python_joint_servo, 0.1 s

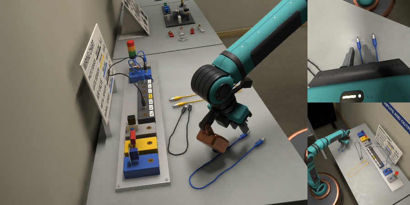R joints -7 4 110 -6 95 -11, 556 34 51, -48 -16 -87, -32 95 0, 28. Camera 1005 703 627, -24 -83 -50, -93 35 -14
arm.servo_j([-0.114, 0.065, 1.928, -0.104, 1.661, -0.195])
arm.gripper.move(0.028)

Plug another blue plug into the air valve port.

arm.servo_j([-0.114, 0.063, 1.943, -0.104, 1.647, -0.194])
